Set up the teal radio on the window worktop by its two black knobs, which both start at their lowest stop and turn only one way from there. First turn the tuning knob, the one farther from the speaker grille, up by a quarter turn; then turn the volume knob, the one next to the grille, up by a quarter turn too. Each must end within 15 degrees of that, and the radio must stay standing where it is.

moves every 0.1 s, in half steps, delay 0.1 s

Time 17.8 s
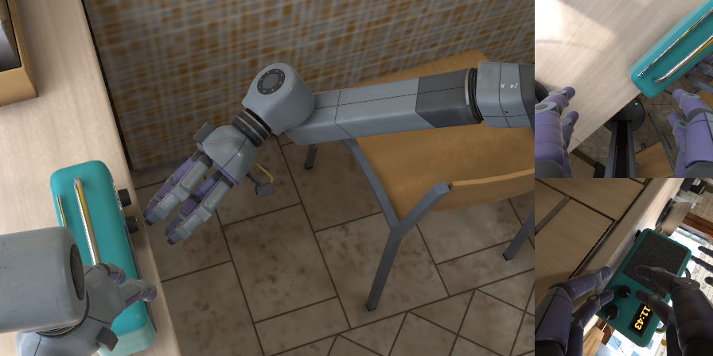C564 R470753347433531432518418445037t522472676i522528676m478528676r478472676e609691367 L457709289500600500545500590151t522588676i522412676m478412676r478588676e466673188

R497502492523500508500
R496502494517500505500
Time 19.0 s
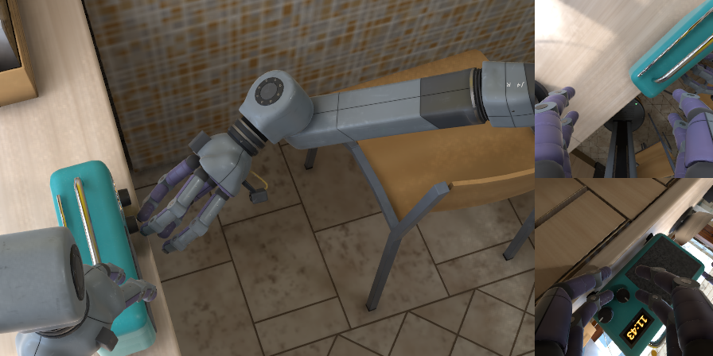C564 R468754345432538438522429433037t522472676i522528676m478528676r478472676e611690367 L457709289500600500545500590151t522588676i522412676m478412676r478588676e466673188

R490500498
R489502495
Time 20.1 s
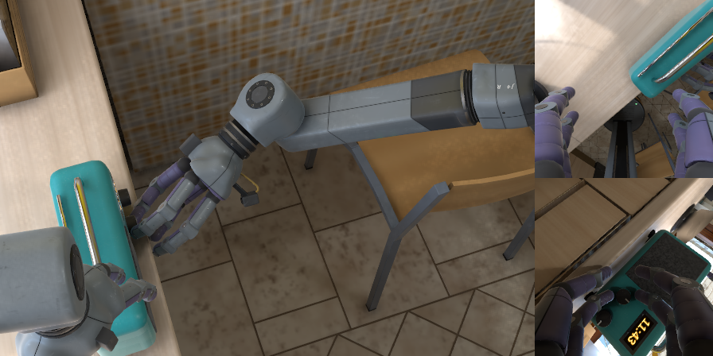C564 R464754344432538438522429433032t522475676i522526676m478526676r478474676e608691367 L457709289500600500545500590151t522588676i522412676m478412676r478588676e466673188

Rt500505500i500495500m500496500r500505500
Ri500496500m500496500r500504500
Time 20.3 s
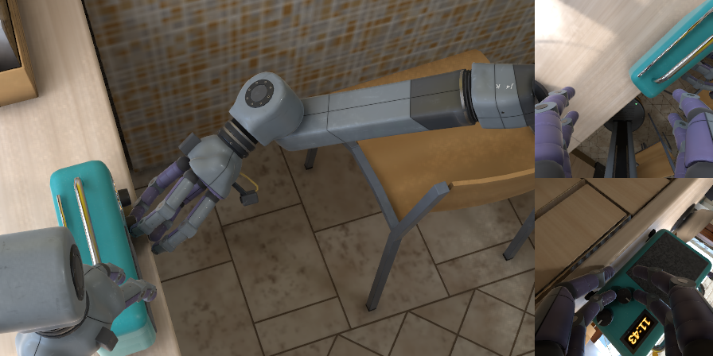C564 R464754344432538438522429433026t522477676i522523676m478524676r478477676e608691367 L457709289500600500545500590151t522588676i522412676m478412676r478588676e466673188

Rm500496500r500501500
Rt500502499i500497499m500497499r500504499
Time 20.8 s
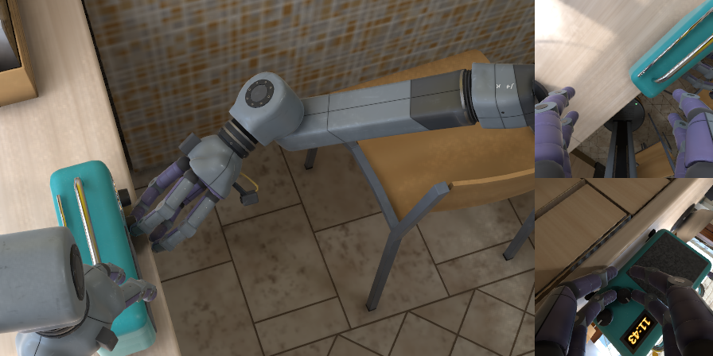C564 R464754344432538438522429433016t522482675i522518675m478521675r478479676e608691367 L457709289500600500545500590151t522588676i522412676m478412676r478588676e466673188

R500498500488500497500
R498498499483500495500i500502501m500497500r500504499
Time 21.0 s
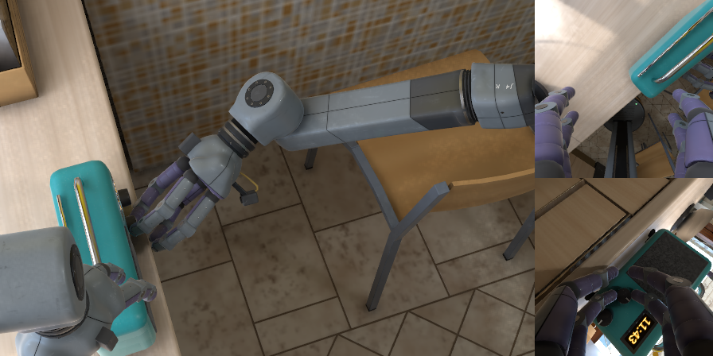C564 R464754344432537437522428434015t522482676i522517675m478521676r478479677e607691367 L457709289500600500545500590151t522588676i522412676m478412676r478588676e466673188

R496500498479500493500t500499500m500496500
R499498497477500492500m500496499r500505498
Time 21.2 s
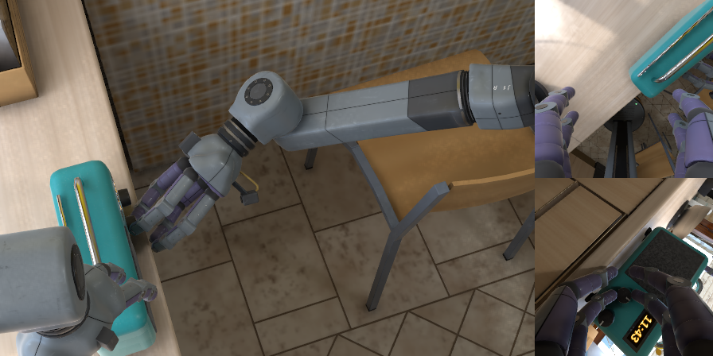C564 R464754344433535435520424439017t522482676i522518676m478521677r478479677e606692367 L457709289500600500545500590151t522588676i522412676m478412676r478588676e466673188

R498498499475500492500m500495499
R497498497475500492500
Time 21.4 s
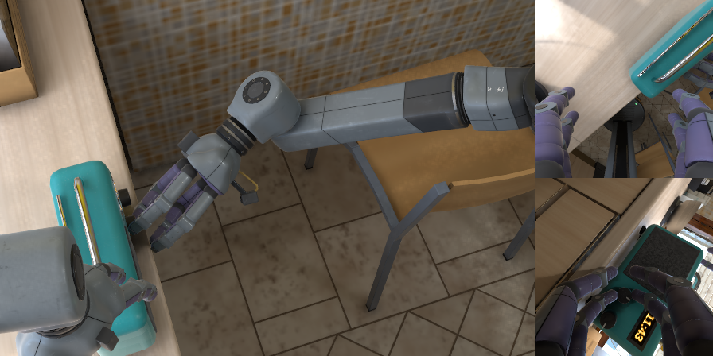C564 R464753344433531432518418446019t522481676i522519676m478521677r478479676e605693366 L457709289500600500545500590151t522588676i522412676m478412676r478588676e466673188

R498498499475500492500m500495499r500505499
R498498499474500491500r500506499
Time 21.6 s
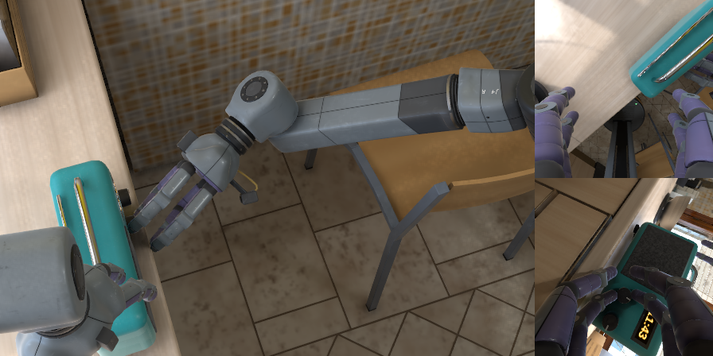C564 R464753344434526429515413454019t522481676i522519676m478521677r478479676e603694366 L457709289500600500545500590151t522588676i522412676m478412676r478588676e466673188

R499498497474500491500m500494498
R499500497475500492500
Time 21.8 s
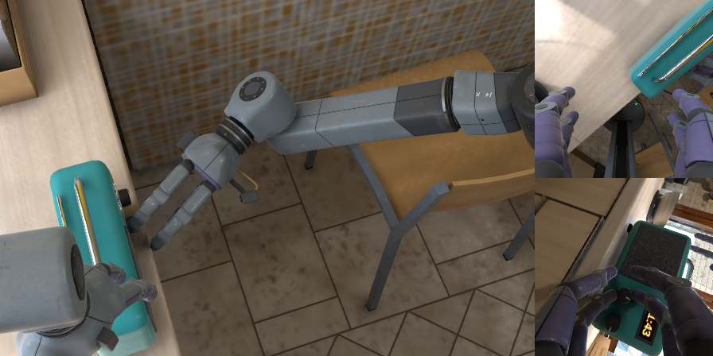C564 R464753344435521427512408463019t522481676i522519676m478521677r478479676e602695366 L457709289500600500545500590151t522588676i522412676m478412676r478588676e466673188

R497500497475500493500r500507498e482508497
R497500497473500493500m500493498
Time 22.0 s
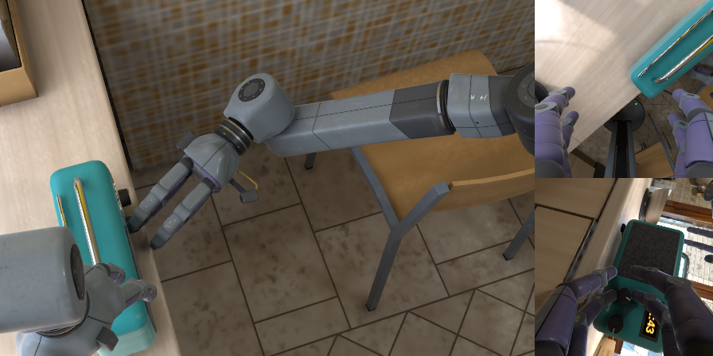C564 R464752344436516425509404472019t522481676i522519676m478521677r478479677e600697365 L457709289500600500545500590151t522588676i522412676m478412676r478588676e466673188

R498500499474500491500
R497498497474500491500m500493497r500507497
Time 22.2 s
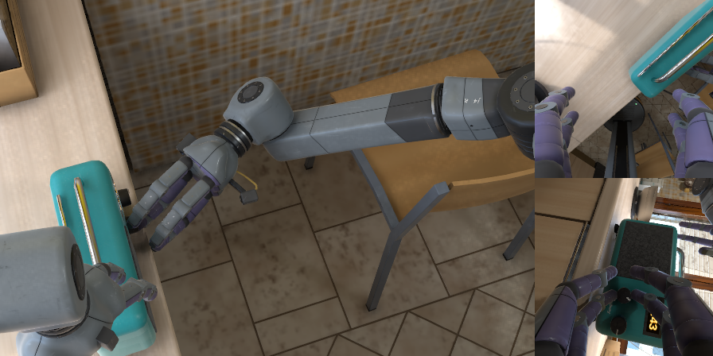C564 R464752344436510424506402482019t522481676i522519676m478521677r478480676e598698365 L457709289500600500545500590151t522588676i522412676m478412676r478588676e466673188

R497498497475500492500m500492497
R498498499475500492500
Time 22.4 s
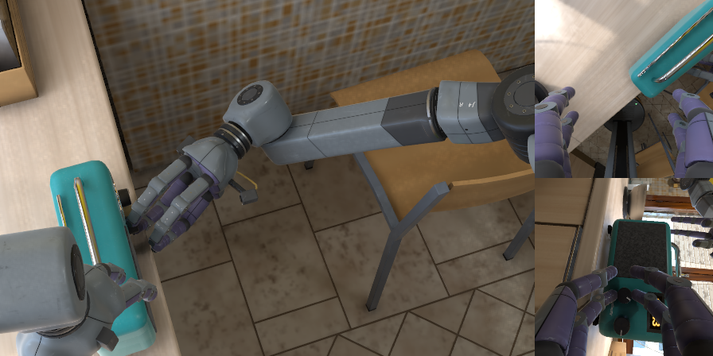C564 R464752343437504423503400492019t522481676i522519676m478521676r478480676e597699365 L457709289500600500545500590151t522588676i522412676m478412676r478588676e466673188

R498498499474500491500r500508498
R498498499474500491500m500492497
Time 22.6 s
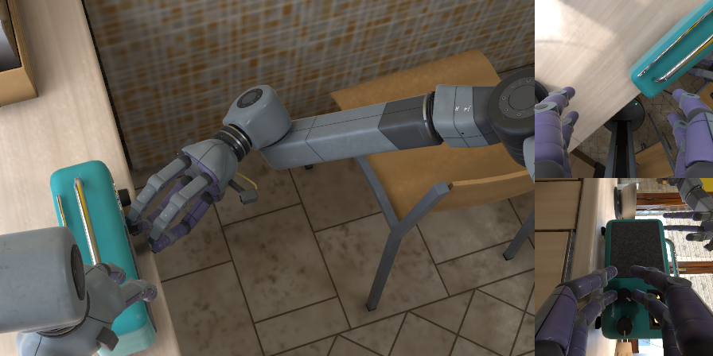C564 R464751343437499423500400501019t522481676i522519676m478521676r478480676e596700364 L457709289500600500545500590151t522588676i522412676m478412676r478588676e466673188

R500498500474500491500m500491497
R500498500475500492500
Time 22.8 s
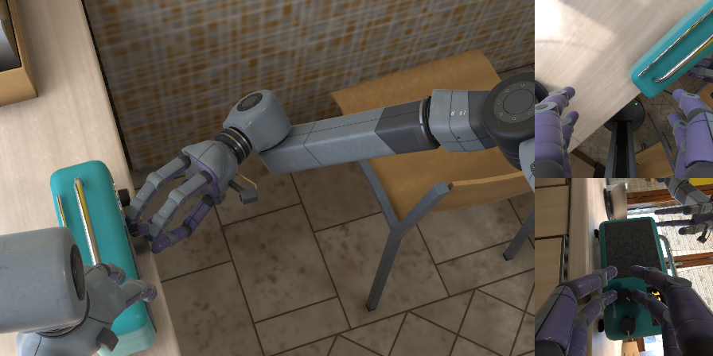C564 R464751343437494423496401512019t522481676i522519676m478521676r478480676e595702363 L457709289500600500545500590151t522588676i522412676m478412676r478588676e466673188

R498498499475500492500r500509497
R500498500474500491500
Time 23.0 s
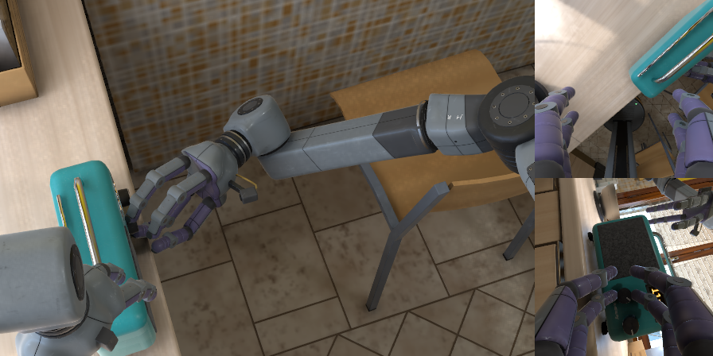C564 R464750344436488424492403521019t522481676i522519676m478521676r478480676e594703363 L457709289500600500545500590151t522588676i522412676m478412676r478588676e466673188

R499498502474502491500m500490497
R499498502475502493500
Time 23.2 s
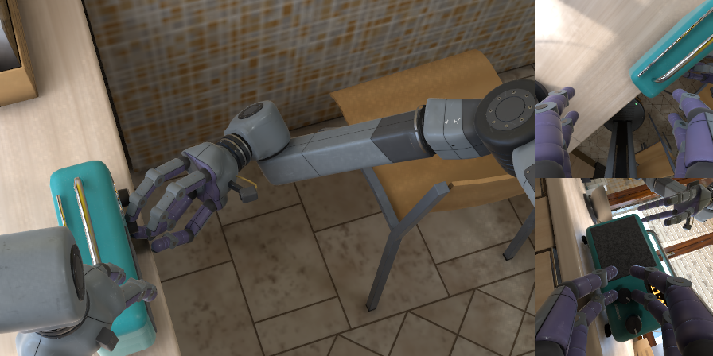C564 R464750344436483425489406531019t522481676i522519676m478521676r478480676e593705362 L457709289500600500545500590151t522588676i522412676m478412676r478588676e466673188

R499500502475500493500r500510497
R497500501474500491500m500490497
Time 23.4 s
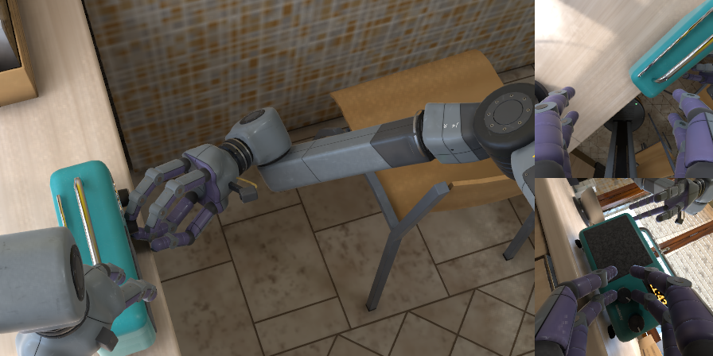C564 R464750344435478427486409540019t522481676i522519676m478520676r478479676e593706362 L457709289500600500545500590151t522588676i522412676m478412676r478588676e466673188

R498498499474500491500
R498498499475500492500m500489497
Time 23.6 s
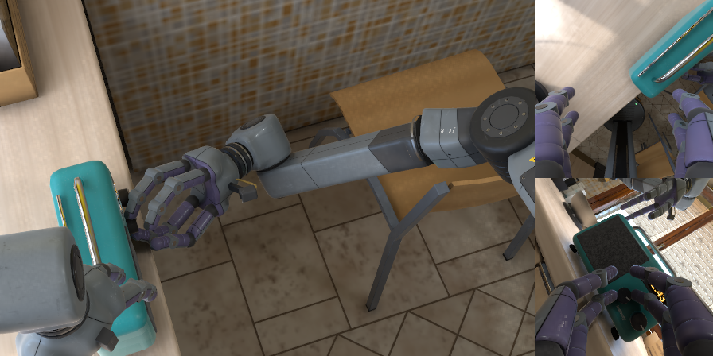C564 R464749344434473430483414549019t522481676i522519676m478520676r478480676e593708361 L457709289500600500545500590151t522588676i522412676m478412676r478588676e466673188

R498498499479500493500r500511497
R498498499481500494500e498500499
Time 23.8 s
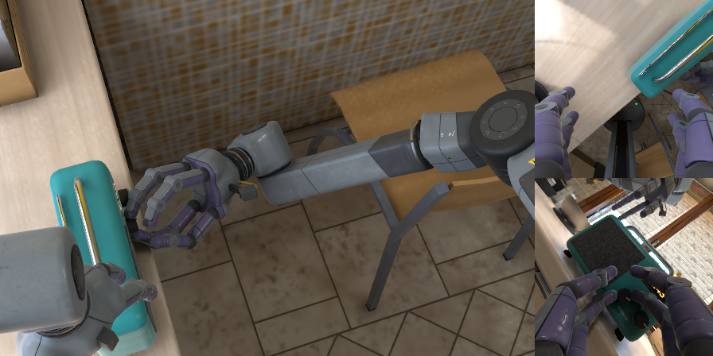C564 R464749344433468432480420557019t522481676i522519676m478520676r478480676e593709361 L457709289500600500545500590151t522588676i522412676m478412676r478588676e466673188

R498498499483500495500
R498498499486500496500
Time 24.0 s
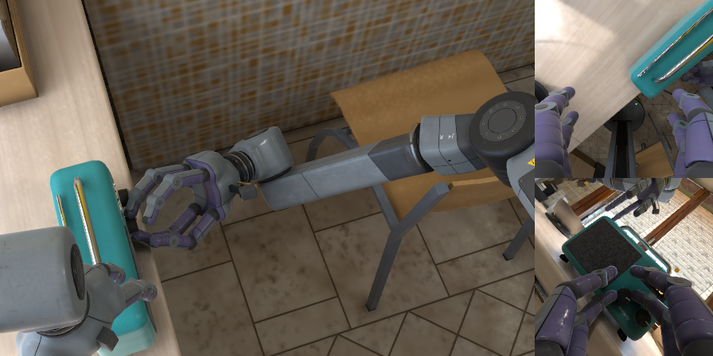C564 R464749344432465435479425563019t522481676i522519676m478520676r478479676e593709361 L457709289500600500545500590151t522588676i522412676m478412676r478588676e466673188

R498498499490500498500m500489496r500512496
hold
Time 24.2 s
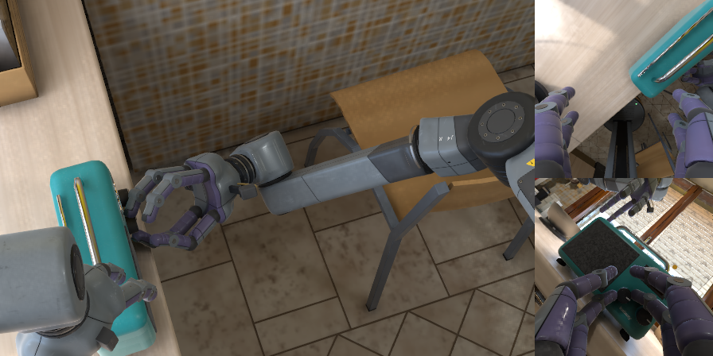C564 R464748345432463437477429567019t522481676i522519676m478520676r478479676e593709361 L457709289500600500545500590151t522588676i522412676m478412676r478588676e466673188

hold
Rt500496500i500504500m500493496r500508496
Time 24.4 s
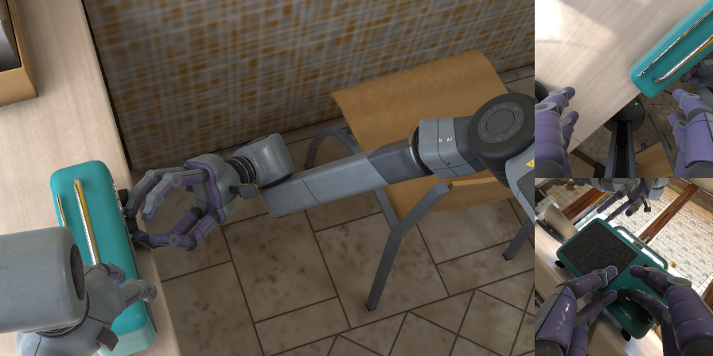C564 R464748345432462438477431568019t522481676i522519676m478520676r478479676e593710361 L457709289500600500545500590151t522588676i522412676m478412676r478588676e466673188

Rt500493500i500507500m500497497r500505497
Rm500498497r500504497
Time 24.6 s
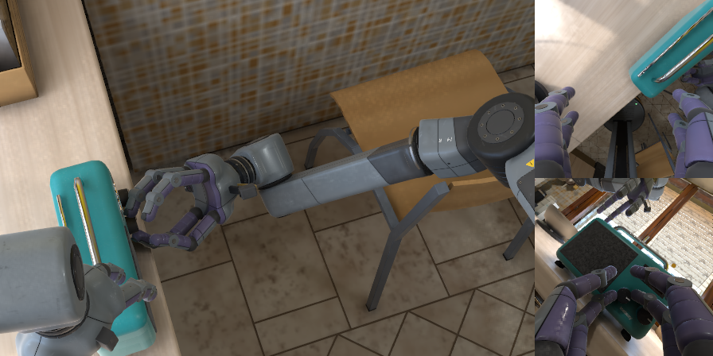C564 R464748345432462438477431568023t522479676i522521676m478520676r478479676e592710361 L457709289500600500545500590151t522588676i522412676m478412676r478588676e466673188

Rm500499498r500503497
R500500500i500502500m500499499r500502498
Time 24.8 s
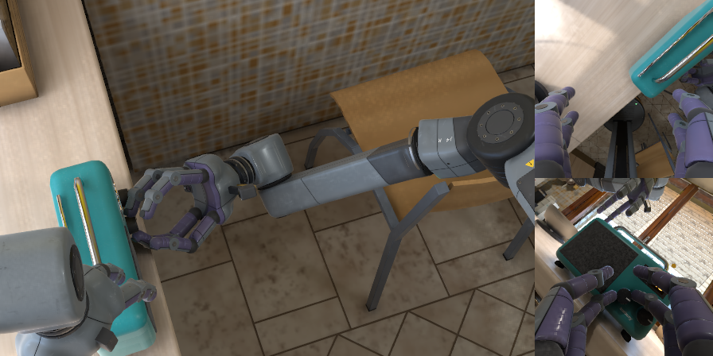C564 R464748344432462438477430568031t522474676i522525676m478521674r478479675e592710361 L457709289500600500545500590151t522588676i522412676m478412676r478588676e466673188

Rm500500499r500501499
Rm500501500r500500499
Rm500502500r500499500
Rm500503501
Rm500503502r500499501
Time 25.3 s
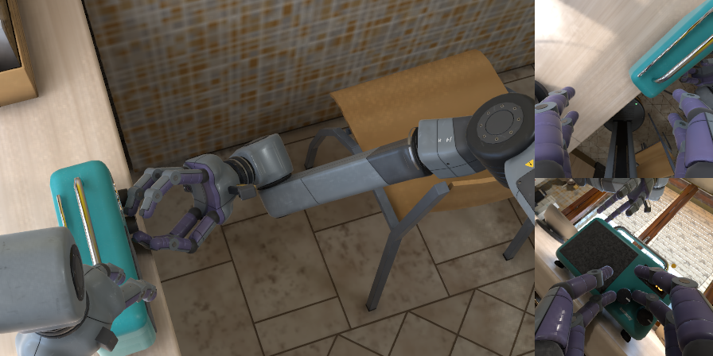C564 R464748345432462438477430568033t522474676i522526676m478523674r478477674e592710361 L457709289500600500545500590151t522588676i522412676m478412676r478588676e466673188

Rm500503502r500498502
Rr500497501
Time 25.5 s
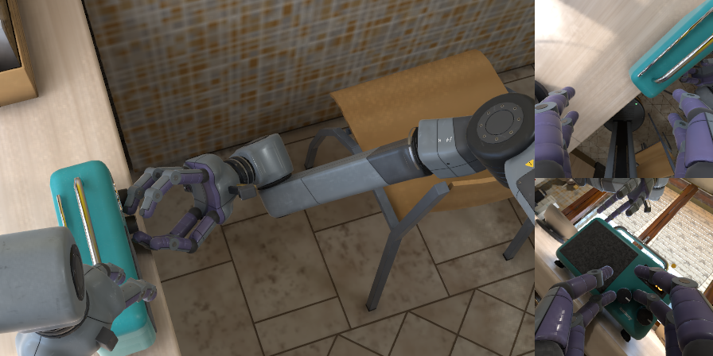C564 R464748345432462438477430568033t522474676i522526676m478524675r478477675e592710361 L457709289500600500545500590151t522588676i522412676m478412676r478588676e466673188

Rm500502501r500498501
hold
R504500500m500502500
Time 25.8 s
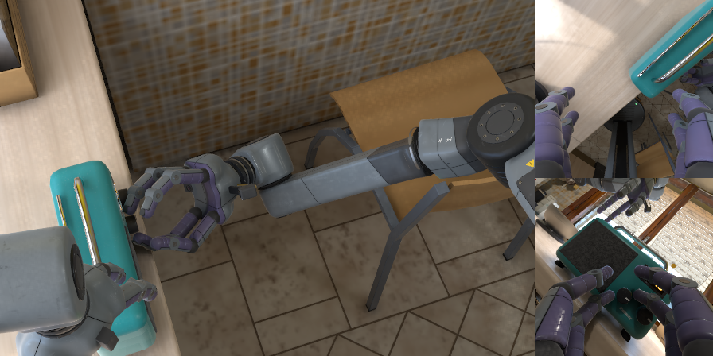C564 R464748345432462438477430568033t522474676i522526676m478525676r478474676e592710361 L457709289500600500545500590151t522588676i522412676m478412676r478588676e466673188

R508498501
R514498504m500501500
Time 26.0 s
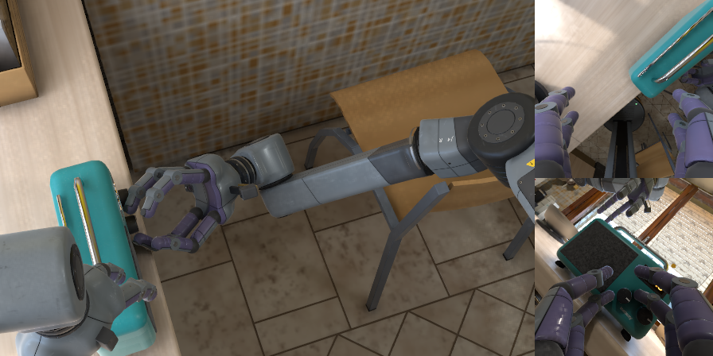C564 R465748345432462438477430568033t522474676i522526676m478526676r478474676e593710361 L457709289500600500545500590151t522588676i522412676m478412676r478588676e466673188

R517498505
R520500509m500499500
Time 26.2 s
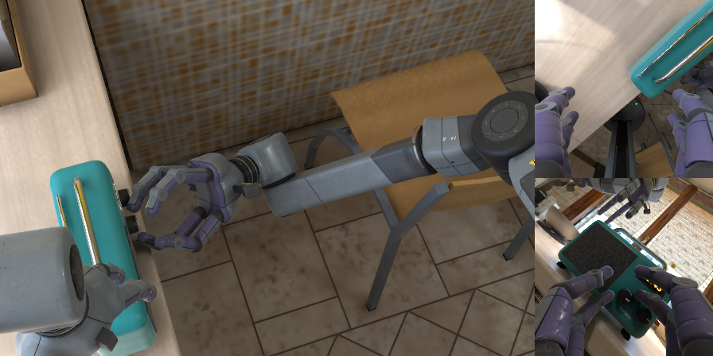C564 R466748345432462438477430568033t522474676i522526676m478527676r478474676e594709361 L457709289500600500545500590151t522588676i522412676m478412676r478588676e466673188

R521500507t500496500i500504500m500504500r500496500
R523498508t500487500i500513500m500512500r500487500
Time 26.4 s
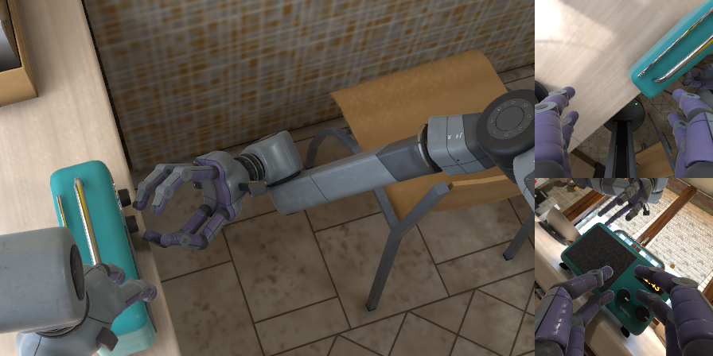C564 R468748346432462438477430568033t522474676i522526676m478527676r478474676e596709361 L457709289500600500545500590151t522588676i522412676m478412676r478588676e466673188

R526494509t500480500i500520500m500520500r500479500
R530492511t500476500i500525500m500525500r500475500
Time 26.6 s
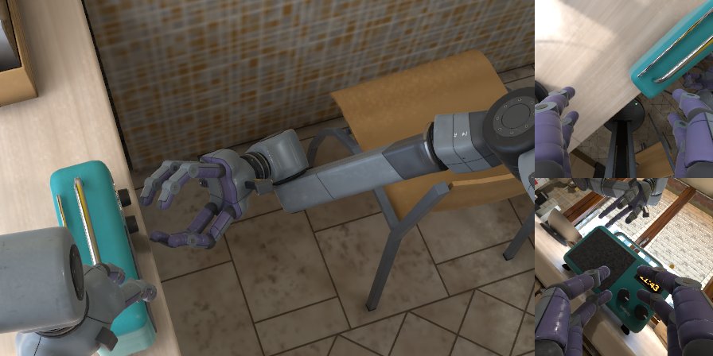C564 R471748347432462438477430568049t522465676i522534676m478534676r478467676e598708362 L457709289500600500545500590151t522588676i522412676m478412676r478588676e466673188

R532490512500500500500t500475500i500527500m500527500r500473500
R534490512t500474500i500527500m500527500r500473500
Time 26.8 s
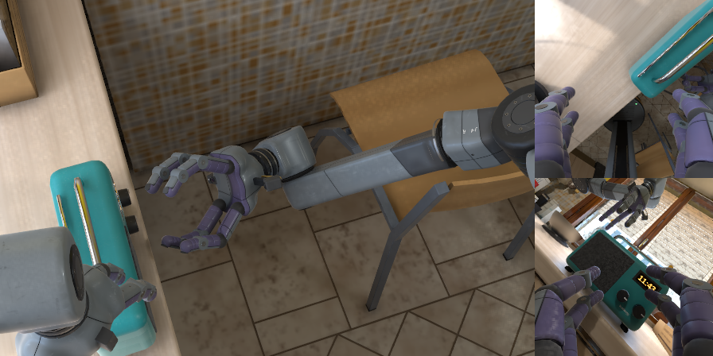C564 R474747348432462438477430568080t522450676i522549676m478549676r478451676e600707363 L457709289500600500545500590151t522588676i522412676m478412676r478588676e466673188

R534490512t500473499i500527499m500527499r500473499
R535490511t500478500i500525499m500525499r500475499
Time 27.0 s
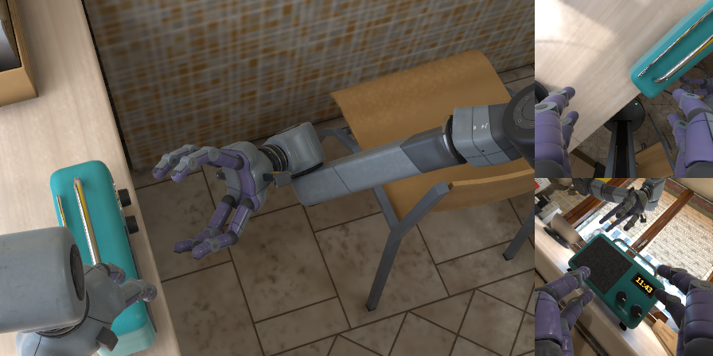C564 R478746350431462438477430568115t522433676i522566677m478566677r478434677e604705363 L457709289500600500545500590151t522588676i522412676m478412676r478588676e466673188

R535490509i500517499r500483499
R535490509500500500500t500493501
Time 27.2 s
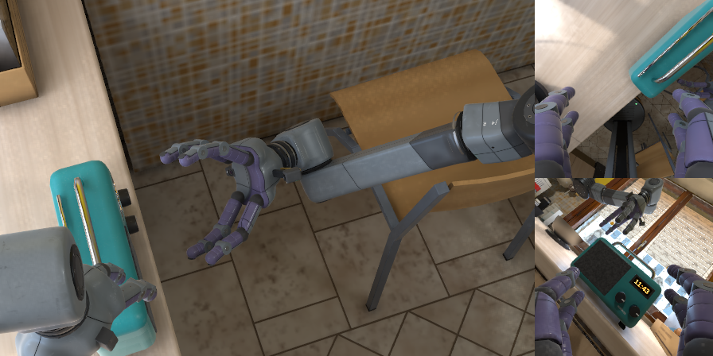C564 R482745351431462438477430568147t522417676i522583676m478583676r478417676e607704364 L457709289500600500545500590151t522588676i522412676m478412676r478588676e466673188

R535490511t500495499m500502500
R533492510t500497499
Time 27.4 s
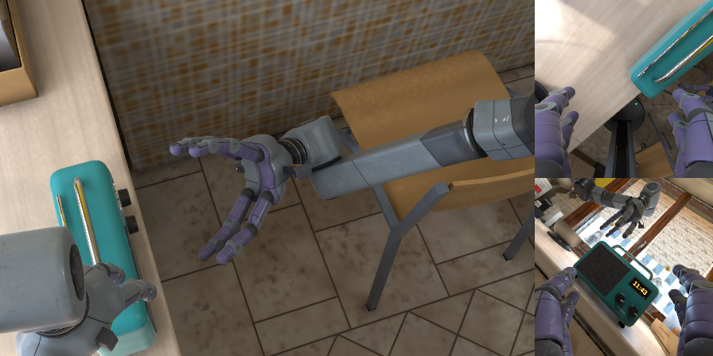C564 R486744352431462438477430568151t522413677i522588676m478587676r478412676e610702364 L457709289500600500545500590151t522588676i522412676m478412676r478588676e466673188

R531492509t500500499
R529492508t500501500
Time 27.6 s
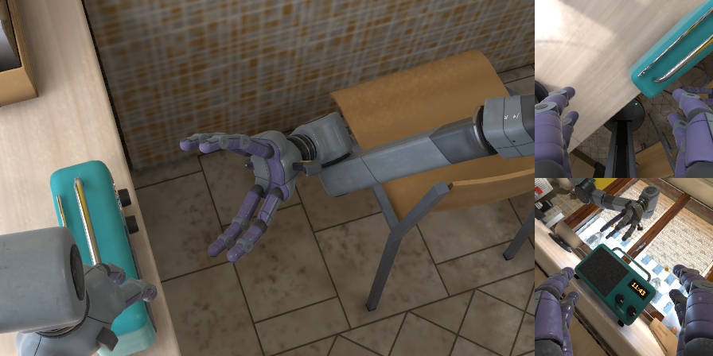C564 R489743353431462438477431568151t522412676i522588676m478588676r478412676e613700364 L457709289500600500545500590151t522588676i522412676m478412676r478588676e466673188

R527492507
R525492507
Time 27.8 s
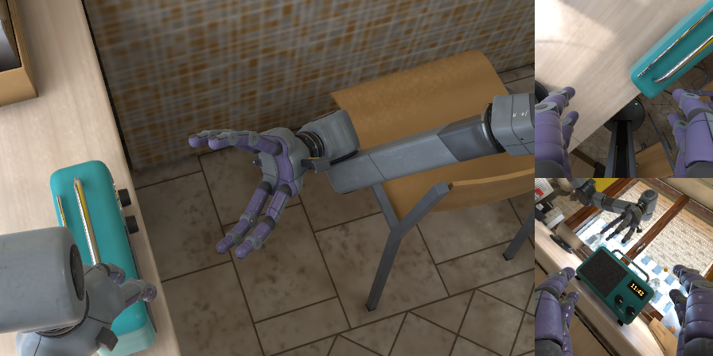C564 R493742354431462438477431568151t522412676i522588676m478588676r478412676e616699364 L457709289500600500545500590151t522588676i522412676m478412676r478588676e466673188

R521494507
R515496505
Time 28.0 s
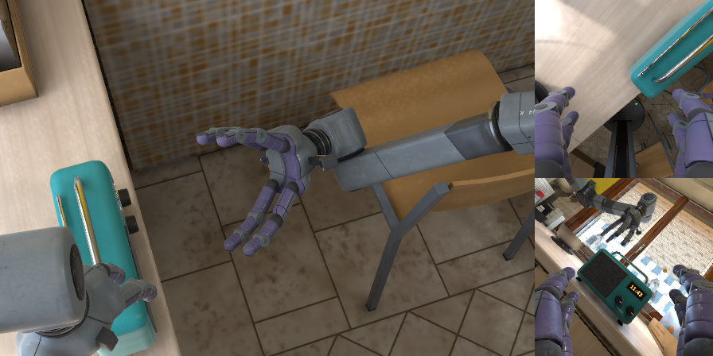C564 R495741355431462438477431568151t522413676i522588676m478588676r478412676e618698364 L457709289500600500545500590151t522588676i522412676m478412676r478588676e466673188

R511496505
hold
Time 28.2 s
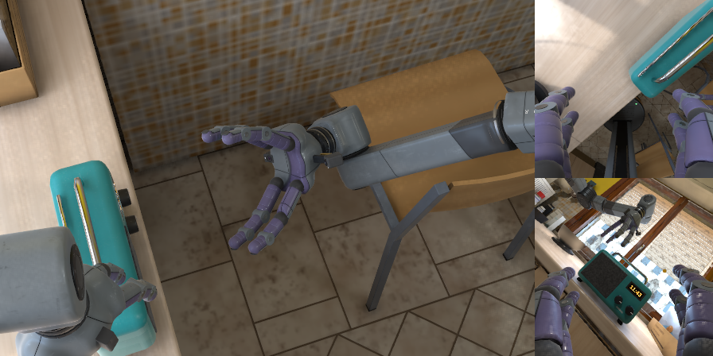C564 R497741355431462438477430568151t522413676i522588676m478588676r478412676e619697364 L457709289500600500545500590151t522588676i522412676m478412676r478588676e466673188

hold
hold
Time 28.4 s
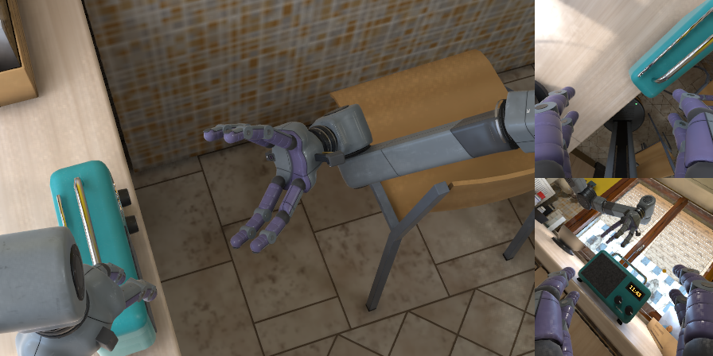C564 R497741356431462438477430568151t522413676i522588676m478588676r478412676e620697364 L457709289500600500545500590151t522588676i522412676m478412676r478588676e466673188

hold
hold
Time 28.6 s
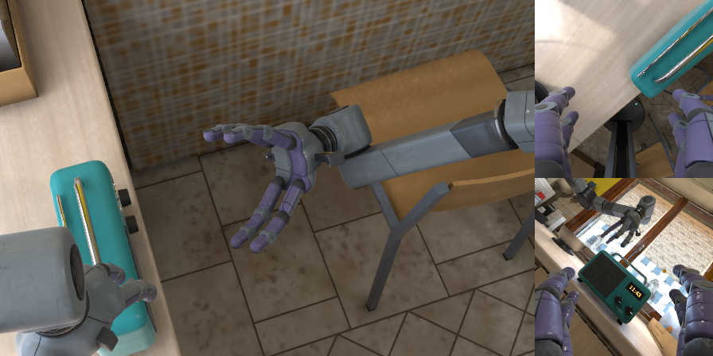C564 R497741356431462438477430568151t522413676i522588676m478588676r478412676e620697364 L457709289500600500545500590151t522588676i522412676m478412676r478588676e466673188

hold
hold
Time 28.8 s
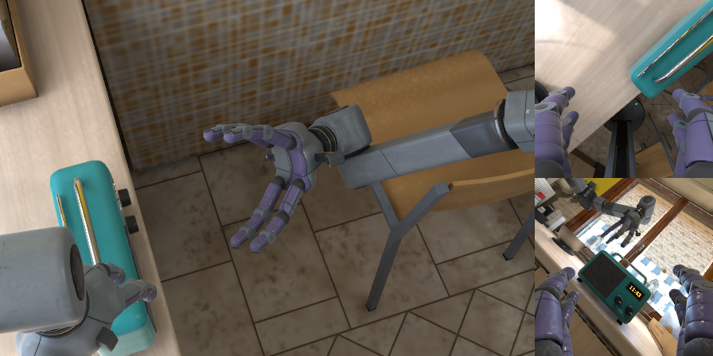C564 R497741356431462438477430568151t522413676i522588676m478588676r478412676e620697364 L457709289500600500545500590151t522588676i522412676m478412676r478588676e466673188

hold
hold
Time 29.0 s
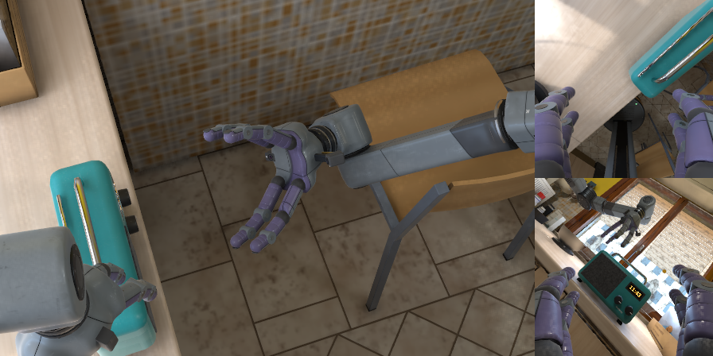C564 R497741356431462438477430568151t522413676i522588676m478588676r478412676e620697364 L457709289500600500545500590151t522588676i522412676m478412676r478588676e466673188

done
